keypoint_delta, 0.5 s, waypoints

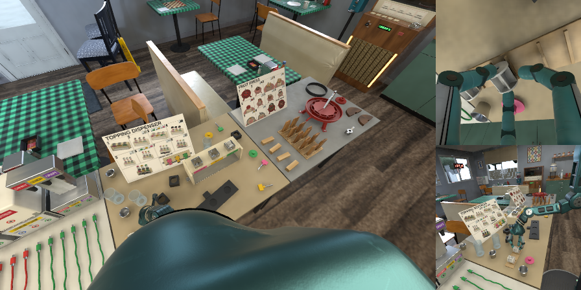R -316 878 144, -21 97 -13, 87 12 -48, 37, tips 0 -27 152, 21 12 151, -25 14 152. Base. Head -25 55. Camera 923, 0 82 57, 100 0 0

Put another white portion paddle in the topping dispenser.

R500500500520503489480497511t500511496i490494496m514493494 B500500500
